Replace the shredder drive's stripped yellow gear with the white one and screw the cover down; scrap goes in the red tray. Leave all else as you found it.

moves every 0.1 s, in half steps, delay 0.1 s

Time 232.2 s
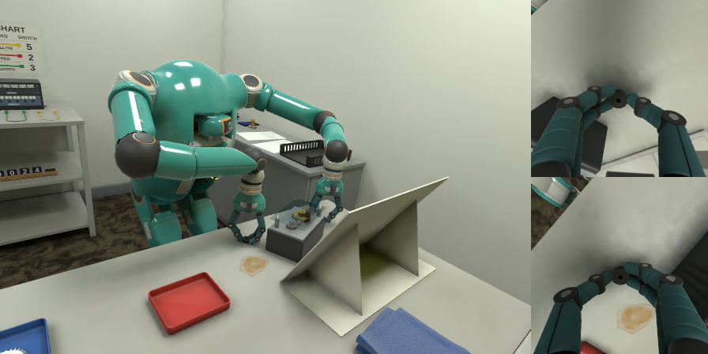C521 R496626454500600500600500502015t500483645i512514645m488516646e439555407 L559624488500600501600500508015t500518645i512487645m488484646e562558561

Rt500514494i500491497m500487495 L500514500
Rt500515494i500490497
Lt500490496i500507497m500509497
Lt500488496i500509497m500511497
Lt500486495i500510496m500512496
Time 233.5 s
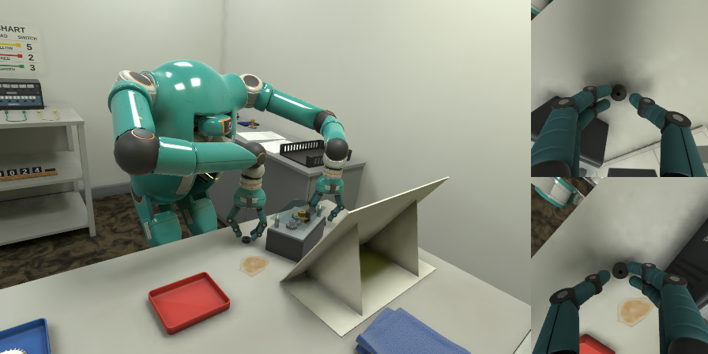C521 R496621454500600500600500502027t500477645i512520646m488522647e439553407 L559620487500600500600500506027t500523645i512480646m488478646e562557561

R502416496500514500500i500503501 L498402498500526500500i500497501
R499410488500518500500m500501500 L495400490500528500500
R494412472498520494500 L484412471500528500500
R489422453495520482500 L467434442500524502500
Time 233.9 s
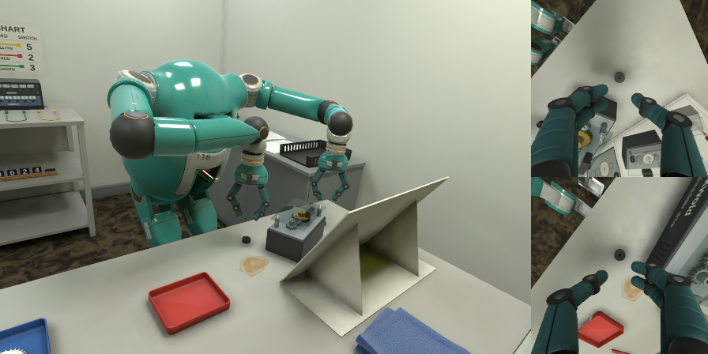C521 R496602452501600500600499491032t500475645i512524647m488524647e438544405 L559599486501600500599499488032t500525645i512476647m488476646e565548561

R484436435492520472500e417452474 L456456420500524502500
R482452423490518462500 L451472413500528500500
R484466431490514458500 L449482411500532500500
R487478447490510456500 L447488409500532500500
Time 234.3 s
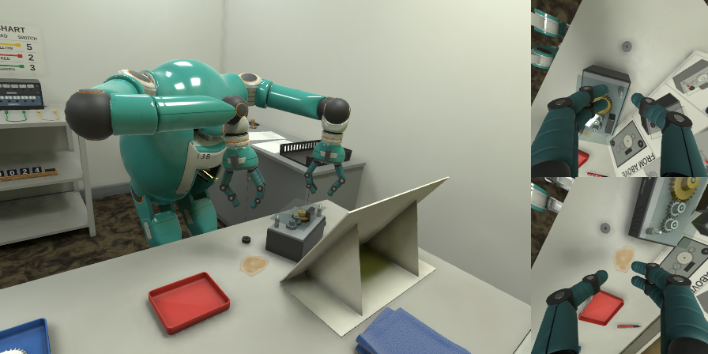C521 R493589437524597492594475477033t500475645i512524647m488524647e421534400 L549590469500600500595500468032t500525646i512476647m488476646e561543544

R492488468490506460500 L454488420500524500500
R495496488490502468500 L467492442498516500500
R498500498491500478500 L482496465498510500500
R500500502495500488500 L491498482498506500500
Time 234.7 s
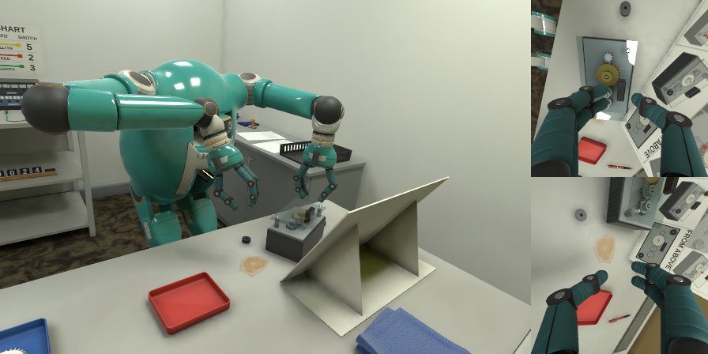C521 R492587431549586483583449477033t500475645i512524647m488524647e402533399 L540588453500600500588500452032t500525646i512476647m488476646e553540526

hold
hold
L500500500
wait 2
L504514500
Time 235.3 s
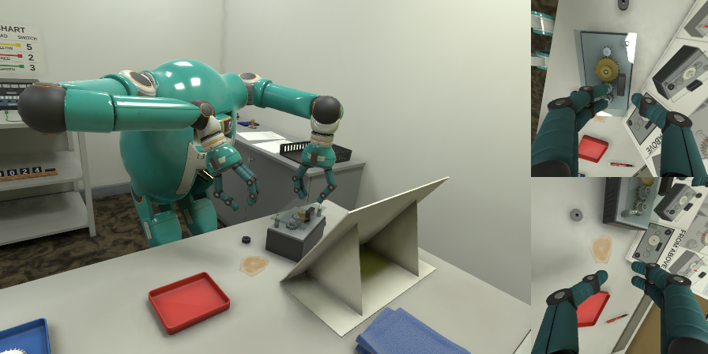C521 R492587432550585483582447477033t500475645i512524647m488524647e401533399 L540588452500600500587500451032t500525646i512476647m488476646e552540525

L508530502502500498500
L506540502
L504542500
L502536500
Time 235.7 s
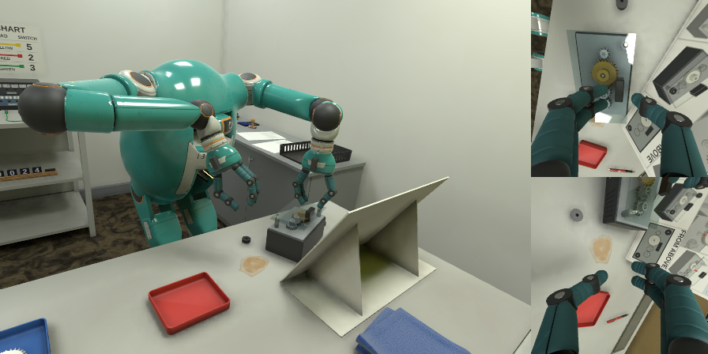C521 R492587432550585483582447477033t500475645i512524647m488524647e401533399 L541593452500600500587500451032t500525646i512476647m488476646e552543525

L500524500
L500512500
hold
hold
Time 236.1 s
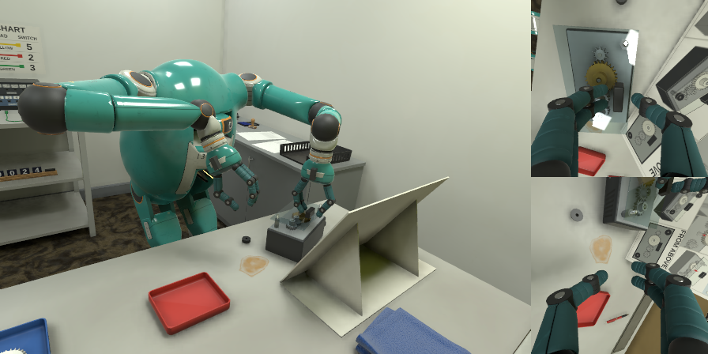C521 R492587432550585483582447477033t500475645i512524647m488524647e401533399 L541599452500600500587500451032t500525646i512476647m488476646e552545525

Lt500496500i500504500m500503500
Lt500488500i500512500m500511500
Lt500488500i500512500
Lt500495500i500507500
Lt500493497i500506498m500505498
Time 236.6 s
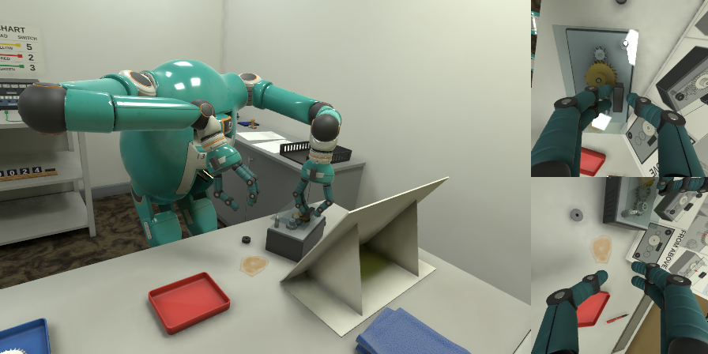C521 R492587432550585483582447477033t500475645i512524647m488524647e401533399 L541599452500600500587500451015t500516646i512484647m488484646e552545526

Lt500484493i500512495m500511496
L500498500t500476488i500519492m500517493
L500488500i500519491m500517492
R502500502 L500476500m500518492
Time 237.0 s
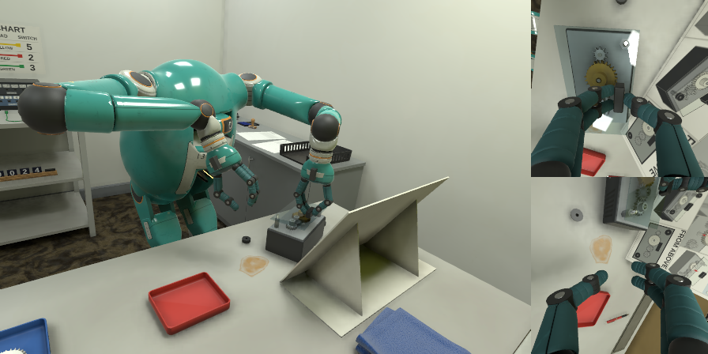C521 R492587432550585483582447477033t500475645i512524647m488524647e401533399 L541599452501600500587500451008t500512644i512487646m488487646e552545526

R517500511502500506500 L502468500m500517493
R535502524503500514500 L502468504t500480490i500518492
R558504539505498520500 L511470521m500516493
R575504550507498526500 L522470545
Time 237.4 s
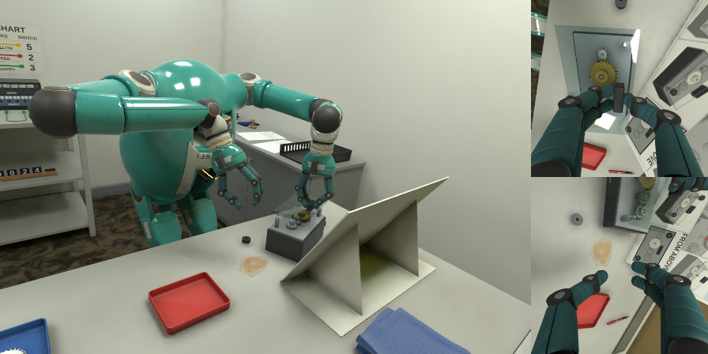C521 R496587434546587484584451477033t500475645i512524647m488524647e409535399 L541593452501600500587500451008t500512644i512487646m488487646e552542526

R583504558508498528500 L534476568
R585504557508498528500 L540482582498500500500
R583504556509498528500 L543486590492500494500t500481491i500517493
R583504556509496528500 L543488592483500489500
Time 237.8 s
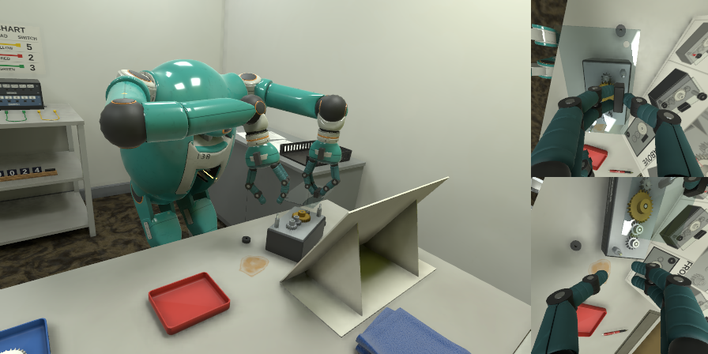C521 R513588446528596490592471476033t500475645i512524647m488524647e438538404 L548588466501600499587499451008t500512644i512487646m488487646e560540539

R581504556507496526500 L541490592477500483500
R575504552507498524500 L541490592473500481500m500515494
R556502539507500520500 L541488590469500478500
R537502524505500514500 L539490586467500476500
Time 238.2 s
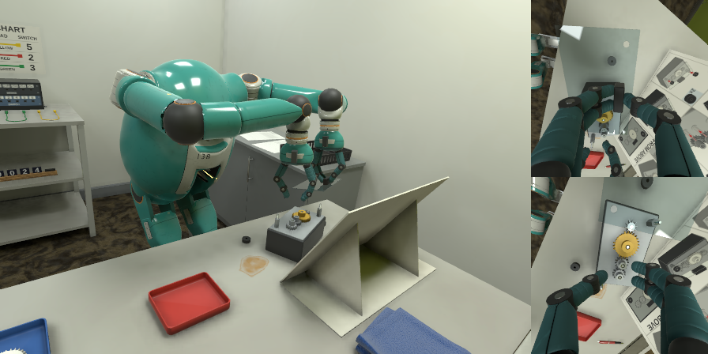C521 R530589458508600497597492477033t500475645i512524647m488524647e462537419 L557585486512598483586481453008t500512645i512487646m488487646e566539568

R521502511502500508500 L530492568467500476500
R508502506 L519496547467500476500t500482492
R504500500500500500500 L509500526469500478500
L503502510471500480500e479488553
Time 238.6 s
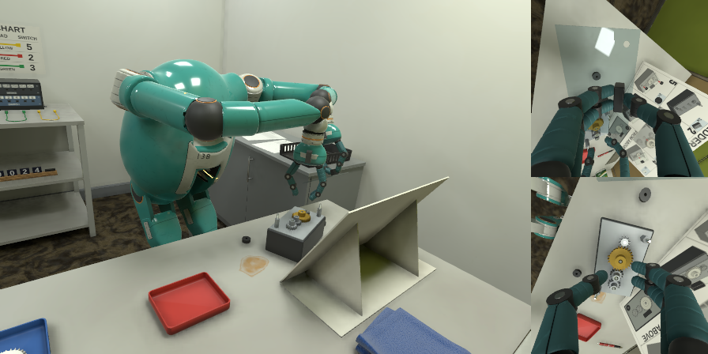C521 R535590462500600500597500477033t500475645i512524647m488524647e470537426 L564583500530586459580454461008t500512645i512487646m488487646e561535597

L500502502477498483500
L498502502481498487500t500484492i500516493m500514494
L500498500487500491500i500515493
hold
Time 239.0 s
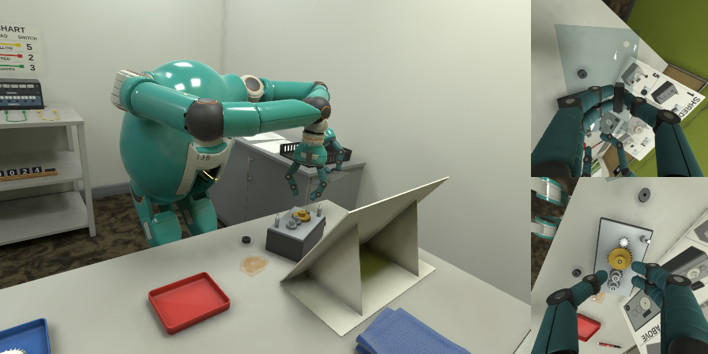C521 R535590461500600500597500477033t500475645i512524647m488524647e470537426 L564583501541573445573438471008t500512645i512487646m488487646e558534606

L500500500498500500500
hold
hold
R498518502
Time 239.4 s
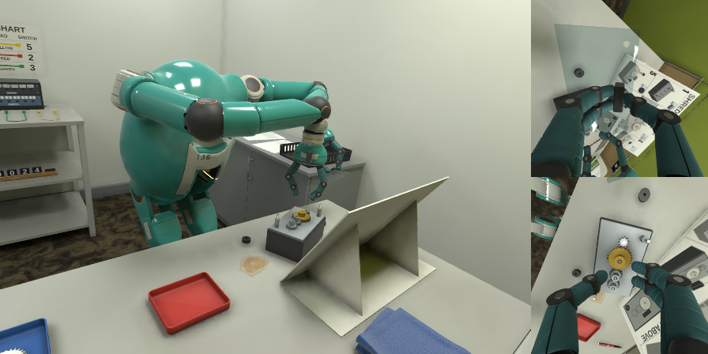C521 R535590461500600500597500477033t500475645i512524647m488524647e470537426 L564583501541571442572436473008t500512645i512487646m488487646e557534607

R498538502
R498552500
R500552500
R500542500
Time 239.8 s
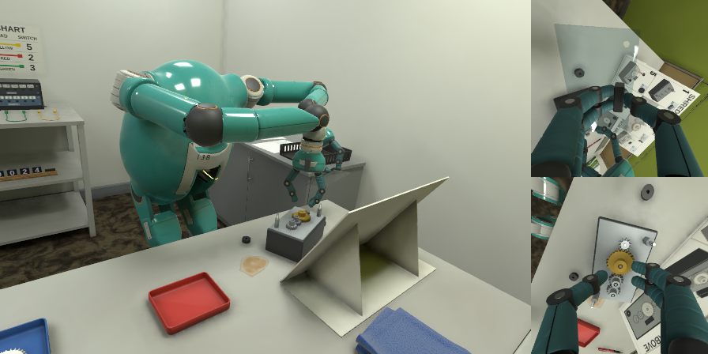C521 R535597462500600500597500477033t500475645i512524647m488524647e469541426 L564583501541571443572436473008t500512645i512487646m488487646e557534607

R500528500
R500516500
R500506500
R500502500
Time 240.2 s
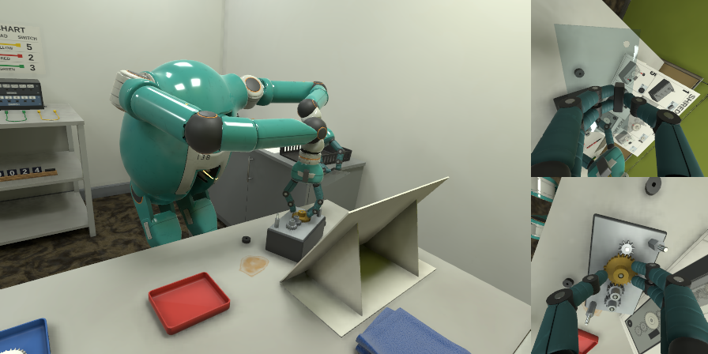C521 R535604462500600500597500477033t500475645i512524647m488524647e469545426 L564583501541571443572436473008t500512645i512487646m488487646e557534607

hold
hold
hold
Rt500508500i500491500m500492500
Rt500511500i500487500m500488500
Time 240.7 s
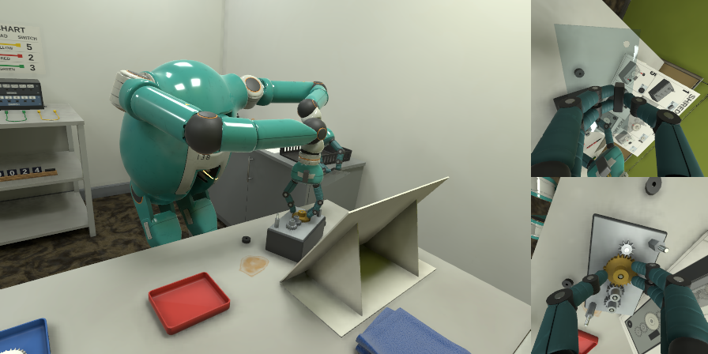C521 R535604462500600500597500477032t500475645i512524647m488524647e469545426 L564583501541571443572436473008t500512645i512487646m488487646e557534607

Rt500511500m500488500
Rt500504499i500496499m500496499
Rt500508497i500494497m500494497
Rt500513493i500491495m500490495
